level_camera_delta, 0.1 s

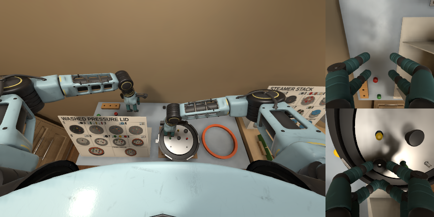R 31 639 212, -8 100 -1, 3 -1 -100, 19, tips 19 -18 130, 19 18 130, -19 5 126, -19 -5 126. L -170 573 338, 0 100 0, -3 0 -100, 34, tips 18 25 131, 19 -25 131, -19 -25 131, -19 25 131. Base. Head 0 60. Camera 730, 0 87 49, 100 0 0

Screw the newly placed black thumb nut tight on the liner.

R504499512501572500485t500524489i500465480m500478486r500521487 L500500500500500500499t500501500i500500500m500500500r500500500 B500500500
